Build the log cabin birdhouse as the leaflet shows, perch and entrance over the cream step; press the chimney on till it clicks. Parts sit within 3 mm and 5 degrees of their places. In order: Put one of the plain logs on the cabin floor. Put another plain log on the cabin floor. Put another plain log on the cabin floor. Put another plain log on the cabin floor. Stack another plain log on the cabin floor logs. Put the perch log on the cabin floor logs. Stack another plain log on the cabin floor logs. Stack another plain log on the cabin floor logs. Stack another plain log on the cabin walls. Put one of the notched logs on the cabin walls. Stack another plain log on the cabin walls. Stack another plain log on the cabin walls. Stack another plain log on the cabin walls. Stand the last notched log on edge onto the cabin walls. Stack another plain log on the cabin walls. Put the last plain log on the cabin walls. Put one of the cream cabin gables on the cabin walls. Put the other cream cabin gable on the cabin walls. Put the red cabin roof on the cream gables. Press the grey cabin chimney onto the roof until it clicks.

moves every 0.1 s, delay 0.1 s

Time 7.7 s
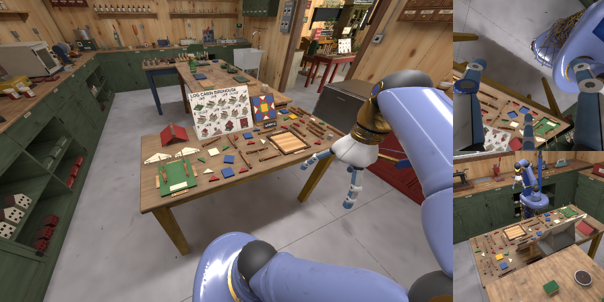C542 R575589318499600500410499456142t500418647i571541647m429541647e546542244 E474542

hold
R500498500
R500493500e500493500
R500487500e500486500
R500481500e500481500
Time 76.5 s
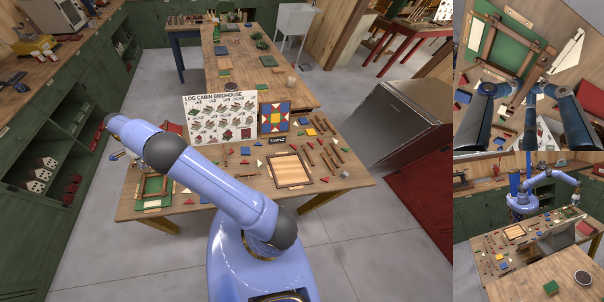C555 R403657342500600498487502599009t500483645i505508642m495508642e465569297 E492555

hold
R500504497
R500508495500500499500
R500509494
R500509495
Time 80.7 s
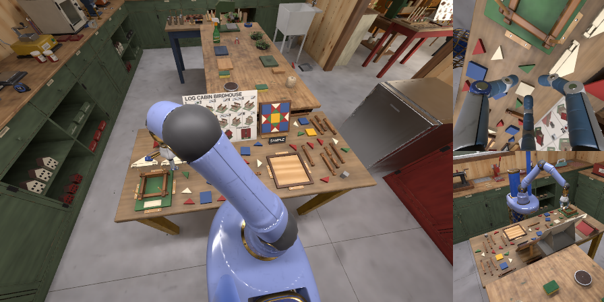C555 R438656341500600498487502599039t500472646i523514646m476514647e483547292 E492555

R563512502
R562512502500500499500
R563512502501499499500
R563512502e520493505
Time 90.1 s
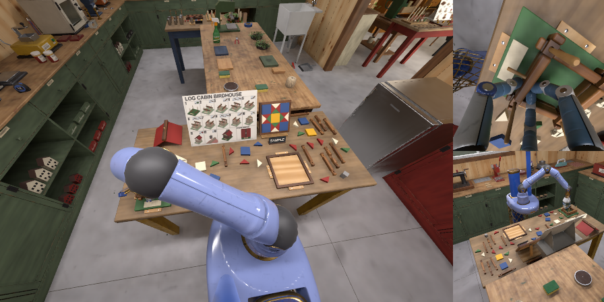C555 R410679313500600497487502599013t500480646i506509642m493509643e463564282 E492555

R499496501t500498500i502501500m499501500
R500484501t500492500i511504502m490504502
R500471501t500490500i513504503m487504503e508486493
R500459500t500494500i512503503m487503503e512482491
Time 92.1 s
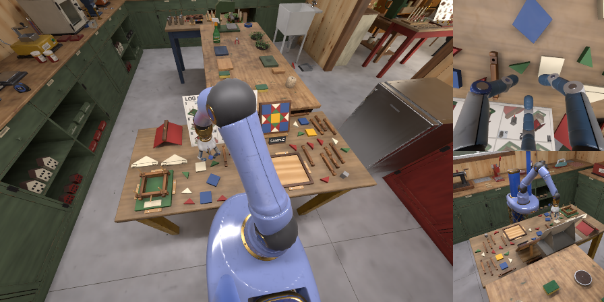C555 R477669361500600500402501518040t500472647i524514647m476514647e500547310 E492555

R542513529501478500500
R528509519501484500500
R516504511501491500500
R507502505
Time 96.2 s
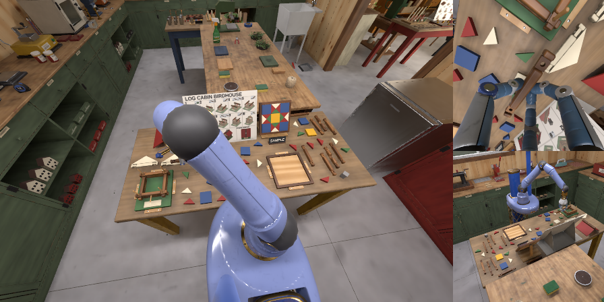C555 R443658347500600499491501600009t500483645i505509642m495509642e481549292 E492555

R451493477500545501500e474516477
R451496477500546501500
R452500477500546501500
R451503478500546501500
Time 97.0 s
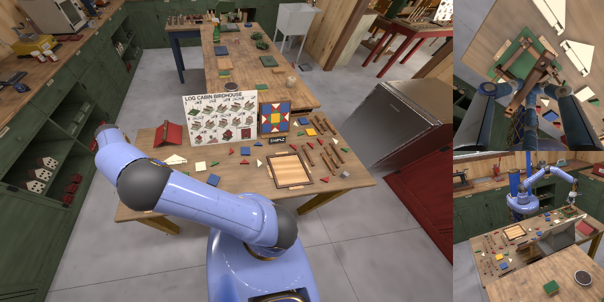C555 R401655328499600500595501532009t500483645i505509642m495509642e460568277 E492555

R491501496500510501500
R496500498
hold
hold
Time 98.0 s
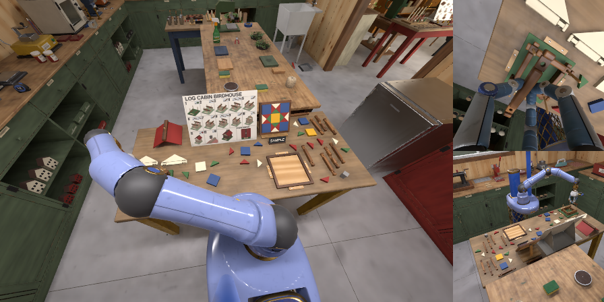C555 R395656325498600500599502513009t500483645i505509642m495509642e457571276 E492555

hold
R497504500
R494508500499499500500
R493510501
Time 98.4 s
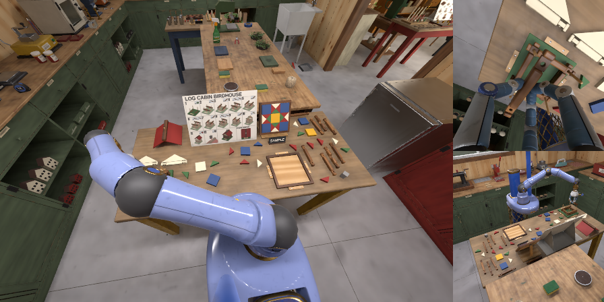C555 R394658325498600500599502513009t500483645i505509642m495509642e457572276 E492555

R494509501499500500500
R496508500
R498508500
R500508500
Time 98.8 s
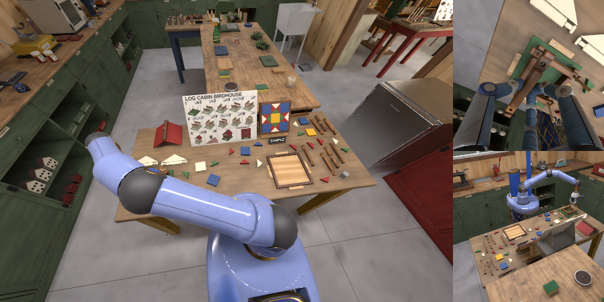C555 R392661325498600499599502513009t500483645i505509642m495509642e455576278 E492555

R500508500
R500506500
hold
hold
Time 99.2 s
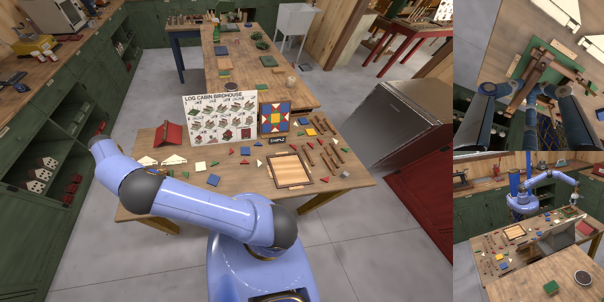C555 R392665325498600499599502513009t500483645i505509642m495509642e454578278 E492555

hold
hold
R500515500
R500530500
R499531500e493517499
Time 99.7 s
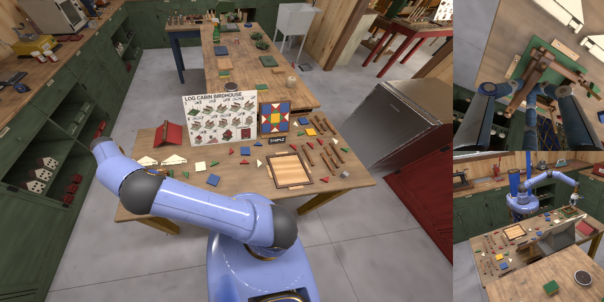C555 R392667325498600499599502514009t500483645i505509642m495509642e454579279 E492555

R500522500
R500511500
hold
R500500500
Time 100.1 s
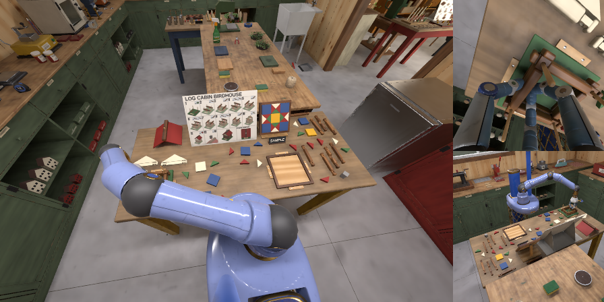C555 R392677325498600499599502514009t500483645i505509642m495509642e452584278 E492555

hold
Rt500521488i482486485m518486485
Rt500508497i494494496m507494496
R501500500t500499500i501500500m499500500
R501499500t500499500i501500500m499500500
R501499500t500499500i501501500m499501500
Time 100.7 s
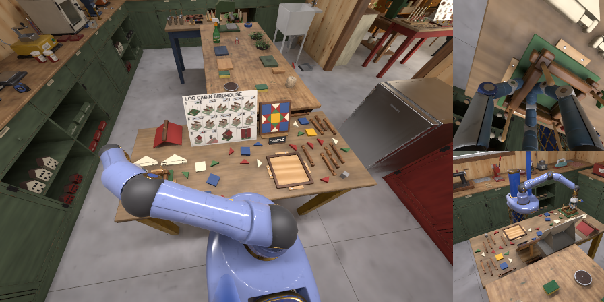C555 R392677325498600499599502513013t500481646i507510642m494510642e452584278 E492555

R502499500t500499500i501501500m498501500
R502497500t500495500i507503501m493503501
R501486500t500491500i512503503m488503503
R500472501t500492500i513503503m488503503
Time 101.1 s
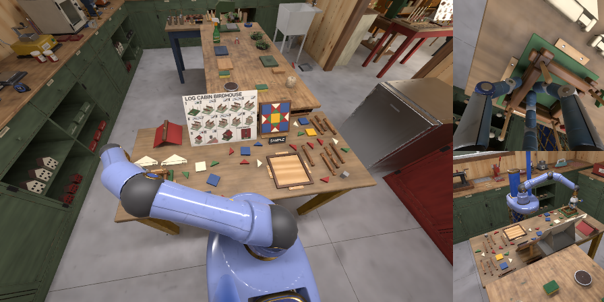C555 R393676325498600499599502513021t500477646i511512643m489512643e452583278 E492555

R500459500t500496500i510502502m490502502
R503453501i506501501m494501501
R516460504i504500501m496500501
R532471507
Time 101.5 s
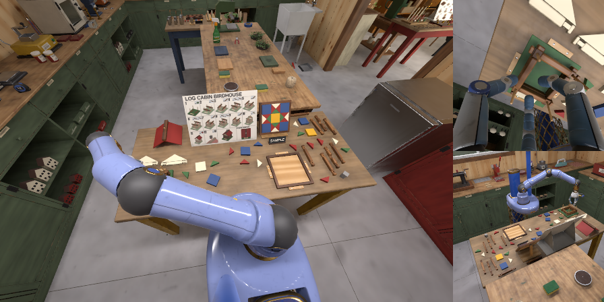C555 R394658326497600499599503514039t500471646i523514646m477514646e456575277 E492555

R547485510
R558496513e522468493
R563502514
R564504514
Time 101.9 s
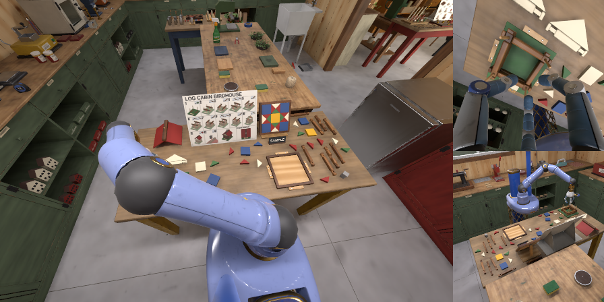C555 R415653330497600499599503513040t500471646i524514646m476514646e464560274 E492555

R564504514
R563505515
R563506515
R564507515
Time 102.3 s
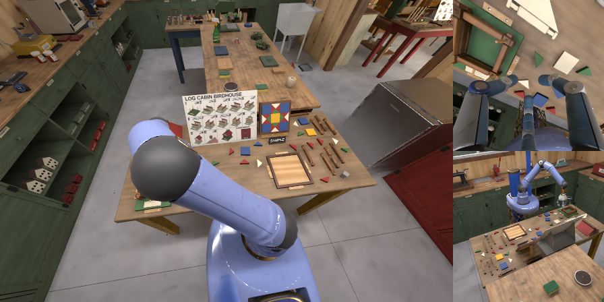C555 R442655336497600498599503513040t500471646i524514646m476514646e476549276 E492555

R564507514501500498500
R563507514e517490511
R563507514e516493514
R563507515
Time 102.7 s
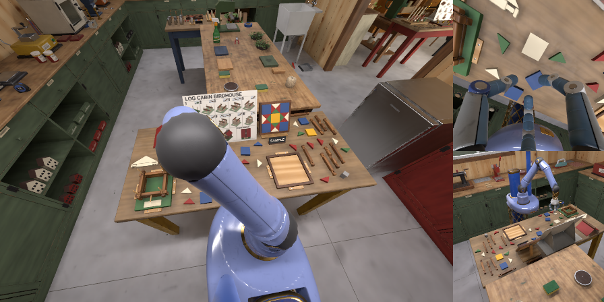C555 R470658342498600499599502514040t500471646i524514646m476514646e485543282 E492555

R563506515
R563506514
R563507514
R563506514
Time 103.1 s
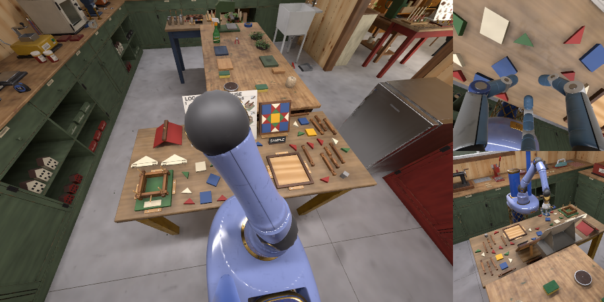C555 R497661348498600499599502514040t500471646i524514646m476514646e494540290 E492555

R563506514
R563507514
R563507514500499498500
R563506514e518509529
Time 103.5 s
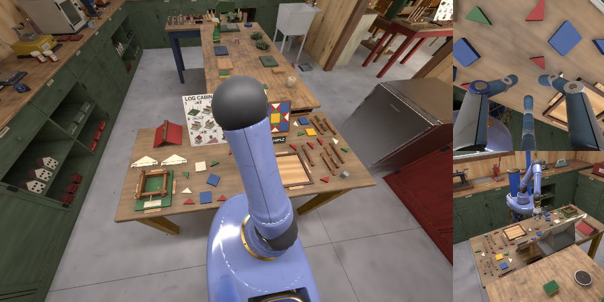C555 R524664354498600499599502514040t500471646i524514646m476514646e503541302 E492555

R563506513501500499500e521511529
R563506513
R562506513
R562506514
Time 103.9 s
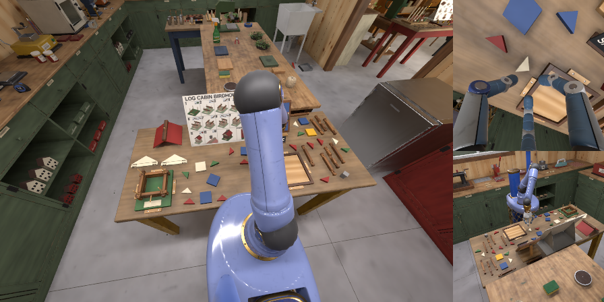C555 R548666359499600499599501514040t500471646i524514646m476514646e513546315 E492555

R562507514
R562507513
R563506513
R562506513501500499500
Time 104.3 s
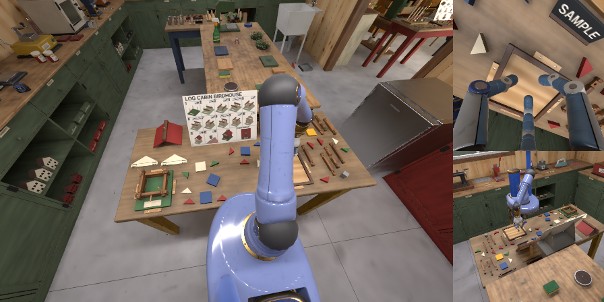C555 R579670366499600499599502514040t500471646i524514646m476514646e528554327 E492555

R562506513
R561506514
R557506513e535529512
R550505511501500498500
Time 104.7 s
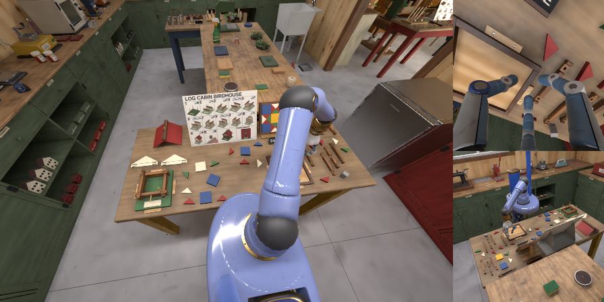C555 R606672372499600499599502514040t500471646i524514646m476514646e546565335 E492555

R534503508
R518501505
R507500503
R502500501
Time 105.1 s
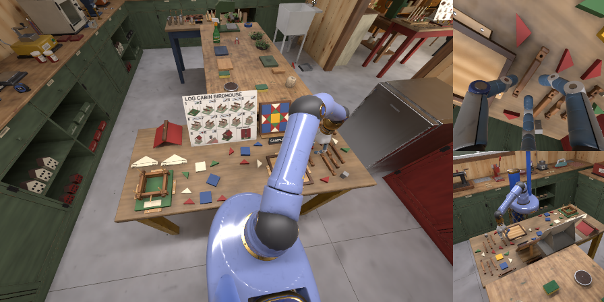C555 R619674375500600499599500514040t500471646i524514646m476514646e556575337 E492555

hold
hold
R500500501
hold
R500500500
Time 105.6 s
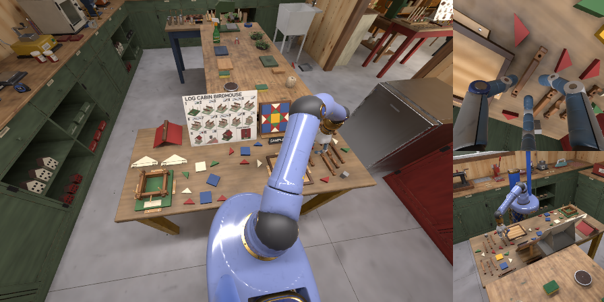C555 R619674375500600500599500514040t500471646i524514646m476514646e557575337 E492555

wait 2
R502511498
R504521496500501500500
R504523497500502500500
R502521498
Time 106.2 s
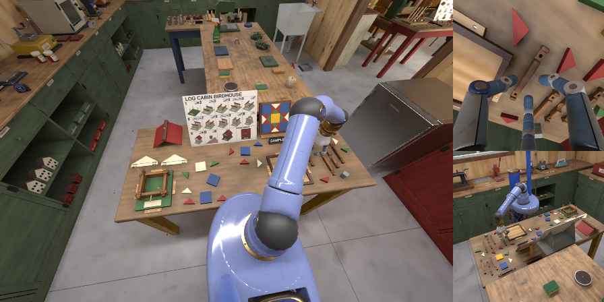C555 R620677374500600500599500514040t500471646i524514646m476514646e558577338 E492555

R501518499
R500516499
R500509500
hold
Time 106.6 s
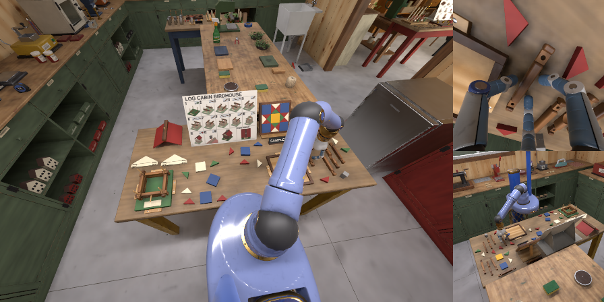C555 R621687374500600500599500513040t500471646i524514646m476514646e560582339 E492555

hold
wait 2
Rt500504500i496498500m504498500
Rt500510500i491495500m509495500
Rt500511500i490494500m510494500
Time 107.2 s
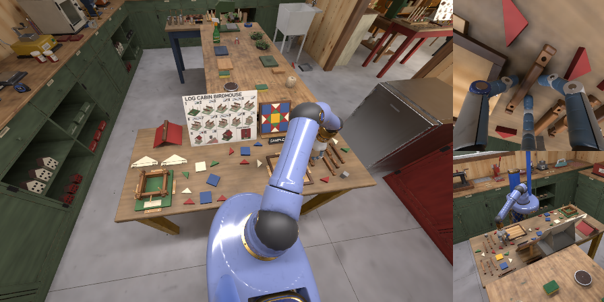C555 R621688374500600500599500513039t500472646i523513646m477513646e560582339 E492555

Rt500506500i496498500m504498500
Rt500508496i489494494m511494494
Rt500519490i477486484m523486484
Rt500528482i468480473m532480473
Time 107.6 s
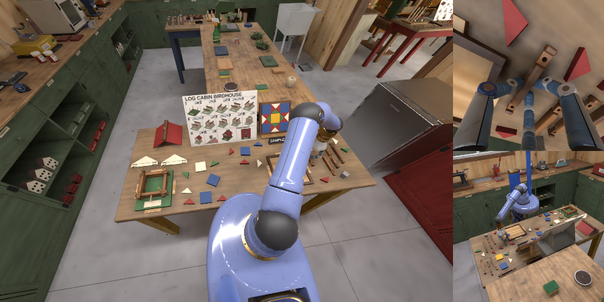C555 R621687374500600500599500513016t500481646i512509644m488509644e560582339 E492555

Ri475482477
R498492500t500529482i476482478m524481478
R493478499
R478473498
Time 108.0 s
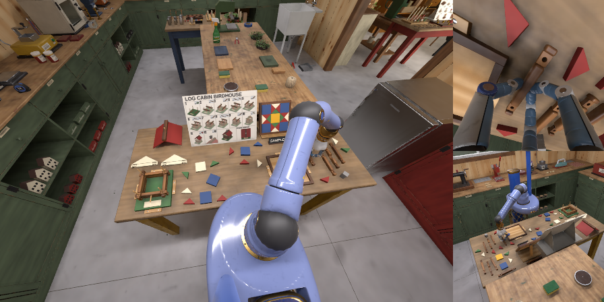C555 R620686373500600500599500513009t500482645i505508641m495508641e560581339 E492555

R457480498500500501500
R443487498e458473496
R439491497
R437492496
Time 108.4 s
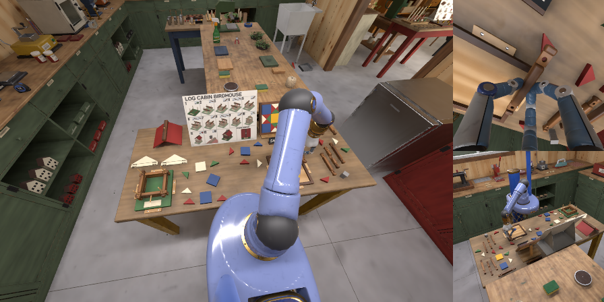C555 R601677372500600501599500513009t500482645i505508642m495508642e547569337 E492555

R437492496
R437493496
R438493496
R438493496
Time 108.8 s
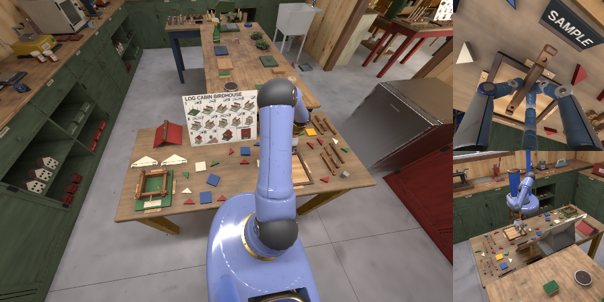C555 R574674371500600501599500513009t500482645i505508642m495508642e529558331 E492555

R438493497
R437493496499500501500e464490481
R437493495e465491480
R439493494e469492478
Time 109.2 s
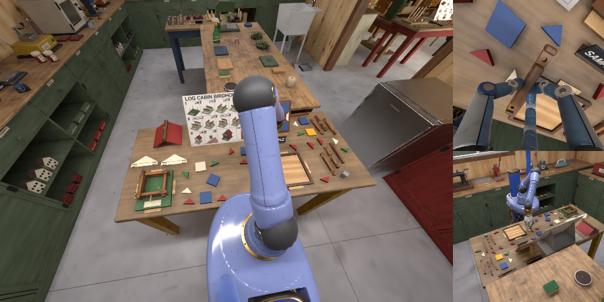C555 R550671369500600500599500513009t500482645i505508642m495508642e513552323 E492555

R439493493500500501500e471492477
R439493491e473493476
R439493488e475494474
R440493485499500501500e478495473
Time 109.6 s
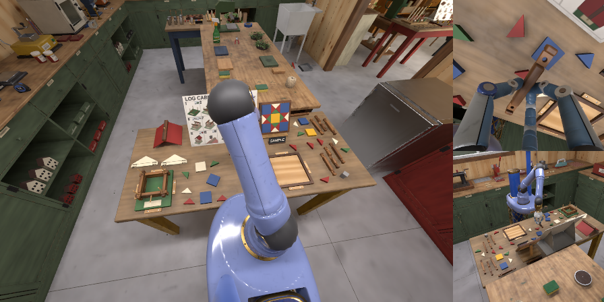C555 R520668365500600500599500512009t500482645i505508642m495508642e500549312 E492555

R441493482e480495472
R442493479e481495472
R442493477500500501500e482495471
R443493477e484497472
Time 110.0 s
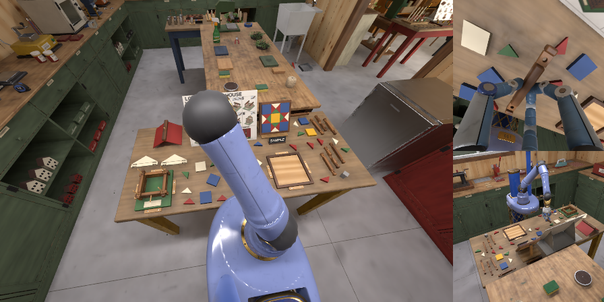C555 R494664357499600500599501512009t500482645i505508641m495508642e490546300 E492555

R443493476e485500473
R443493476e485501474
R443493476e485503476
R444493476e485505477
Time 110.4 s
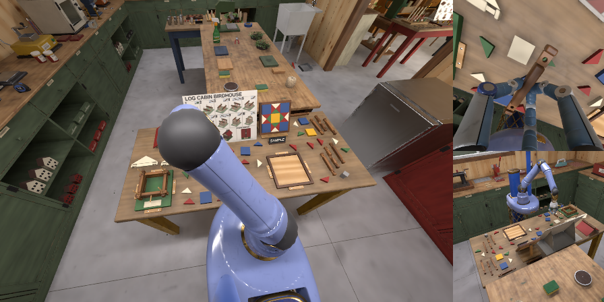C555 R469662347499600500599501512009t500482645i505508641m495508642e483546287 E492555

R444493476499500502500e486506478
R443493475
R443493475
R445493477
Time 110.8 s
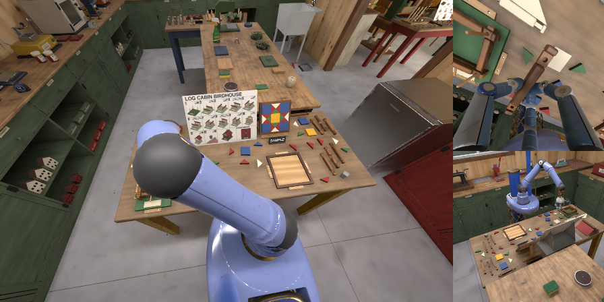C555 R444658336498600500599502512009t500482645i505508641m495508642e476549277 E492555

R449494478
R460495482
R475497489
R488498495
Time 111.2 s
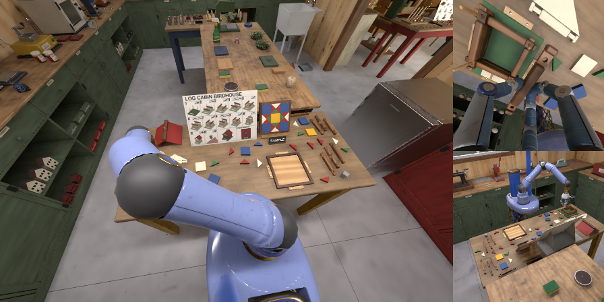C555 R425656328498600500599502512009t500482645i505508641m495508642e470554272 E492555

R495499498
hold
hold
hold
hold
